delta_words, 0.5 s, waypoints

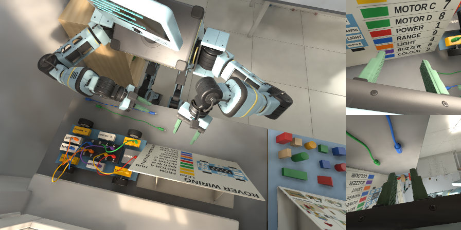R -84 777 369, 82 54 -17, 20 0 98, 25. L 73 659 196, -29 86 -43, -83 0 56, 65. Base. Camera 1565, 4 92 39, 100 -5 0

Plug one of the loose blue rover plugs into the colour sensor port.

R right 12 down 52 near 3 tipaway 0 L right 0 B500500500
